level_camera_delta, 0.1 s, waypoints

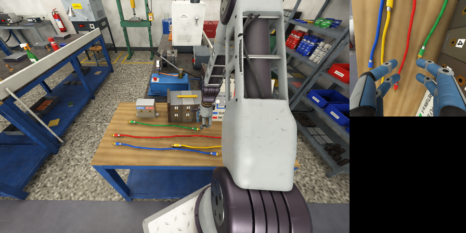R 172 607 550, 0 100 -1, -22 1 98, 39, tips 18 -29 147, 18 26 147, -18 26 147, -18 -26 147. Base. Head -25 45. Camera 1547, 0 71 71, 100 0 0

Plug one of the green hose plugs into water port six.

R461540541501532501495t500503500i500500500m500500500r500500500 B500500500 E499500
